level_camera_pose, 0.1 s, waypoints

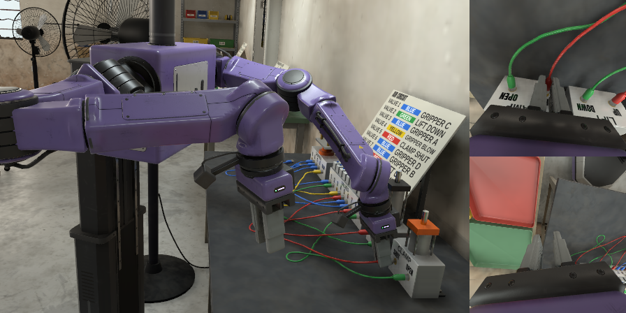R 72 328 623, 18 98 9, -44 0 90, 23. L 362 500 878, 28 96 2, -8 0 100, 11. Base. Camera 541, 2 30 95, 100 -5 0
R518582406518598509456500590023 L590625470528596502492500600011 B500500500

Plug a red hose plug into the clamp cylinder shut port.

R518582406518598509457500590023 L592625470528596502492500600000
